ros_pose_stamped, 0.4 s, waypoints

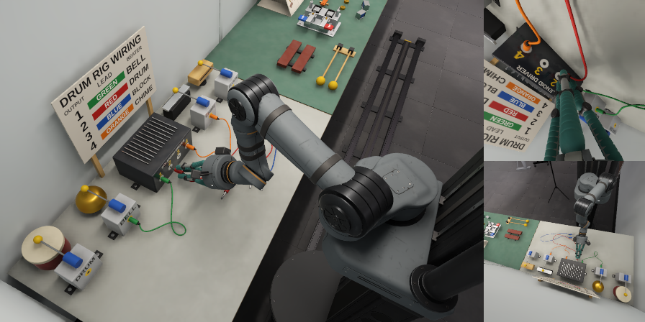R 614 45 57, 81 0 -58, -58 0 -81, 17. Base. Camera 223 520 980, 22 -53 -82, -89 -46 7
pose: {position: {x: 0.6142, y: 0.0451, z: 0.0573}, orientation: {x: -0.630, y: 0.628, z: -0.322, w: 0.324}}
gripper: {position: 0.0169}
base: {forward: 0.0000, left: 0.0000, turn_left: 0.000}

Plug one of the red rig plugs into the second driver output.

pose: {position: {x: 0.6345, y: 0.0452, z: 0.0604}, orientation: {x: -0.629, y: 0.623, z: -0.326, w: 0.331}}
gripper: {position: 0.0000}
base: {forward: 0.0000, left: -0.0001, turn_left: 0.000}
